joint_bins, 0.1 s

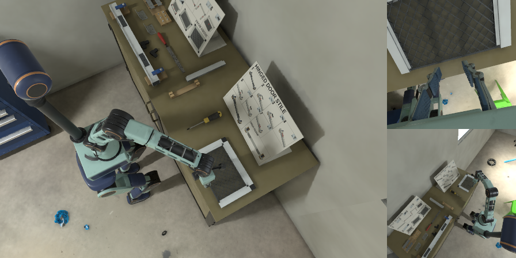R joints 45 27 -4 88 2 65 -48, 387 -387 50, 1 0 -100, -1 -100 0, 57. Torso joints 304. Base. Camera 236 -599 1355, 16 33 -93, 88 -47 -1

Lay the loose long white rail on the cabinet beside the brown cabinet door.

123 120 129 135 129 126 134 101 128 128 128 128
